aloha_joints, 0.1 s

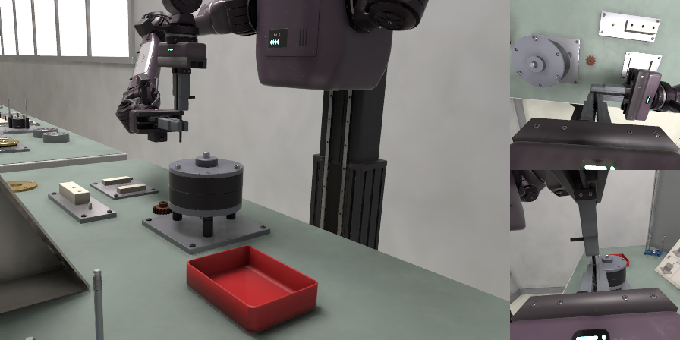R joints 73 70 -120 114 14 49 54, 365 -78 170, -1 100 0, 100 1 0, 5. L joints 119 0 -104 104 -70 24 15, 363 -76 215, 0 0 -100, 1 -100 0, 5. Torso joints 783. Base. Camera 855 725 293, -64 -74 -22, -76 65 4
[2.073, 0.009, -1.811, 1.810, -1.218, 0.424, 0.257, 0.04, 1.266, 1.230, -2.094, 1.983, 0.250, 0.851, 0.948, 0.04, 0.783, 0.000, 0.000, 0.000]

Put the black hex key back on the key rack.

[2.073, 0.009, -1.811, 1.812, -1.219, 0.424, 0.258, 0.20, 1.266, 1.230, -2.093, 1.985, 0.248, 0.849, 0.953, 0.00, 0.783, 0.000, 0.000, 0.000]
